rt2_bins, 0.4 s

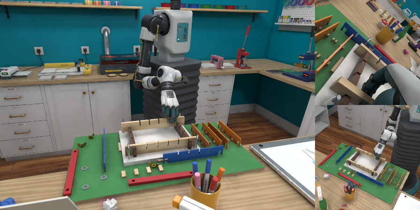R 384 -316 84, 1 -8 -100, 94 -35 4, 6, tips 16 35 124, 24 56 125, 9 56 126, -10 43 56, -22 42 50. Base. Camera 1050 -858 522, -76 52 -39, 56 83 2

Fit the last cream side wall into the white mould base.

0 126 129 125 128 128 128 255 128 128 128 128 128 129 128 128 128 128 128 128 128 128 128 128 128 128
